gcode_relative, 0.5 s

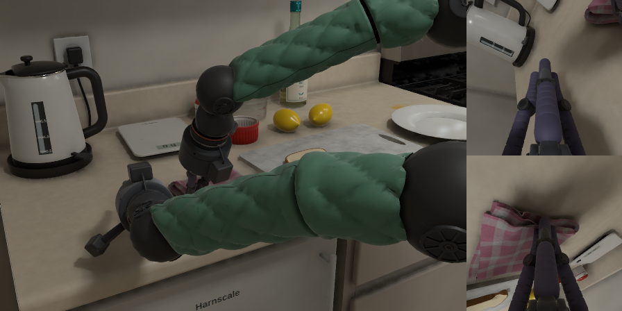R 770 -208 21, 35 -26 -90, 88 42 22, 4. L 841 -126 64, 59 -78 -21, -76 -44 -48, 13. Camera 446 543 443, 28 -88 -39, -95 -30 -2

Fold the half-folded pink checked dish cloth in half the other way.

T1 G91 G1 X0.3 Y0.2 Z-0.4 A0.0 B0.0 C0.0 S6.5
